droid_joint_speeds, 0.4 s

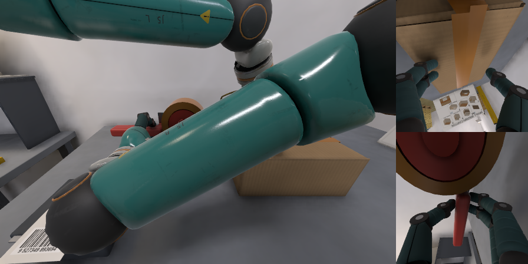R joints 82 5 -102 84 -8 -95 -72, 525 115 916, 99 5 -10, -9 -16 -98, 16, tips 0 -18 145, 12 17 147, -12 14 146. L joints 88 20 -74 82 -114 55 77, 507 -172 934, 32 -48 -82, 93 -2 37, 85, tips 0 52 145, 12 -50 146, -12 -51 146. Torso joints 484. Base. Head 0 26. Camera 200 0 1072, 90 0 -44, 0 -100 0

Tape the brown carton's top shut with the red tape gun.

[0.02, 0.09, -0.05, 0.11, 0.03, -0.02, -0.10, 0.99, 0.000, 0.000, 0.000, 0.000, 0.000, 0.000, 0.000, 0.000, 0.000, -0.02, -0.01, -0.02, -0.02, -0.02, -0.03, -0.01, 0.32, 0.000, 0.000, 0.000, 0.000, -0.004, 0.001, 0.000, 0.000, 0.000, -0.001, 0.000, 0.000, 0.000, 0.00, 0.00]
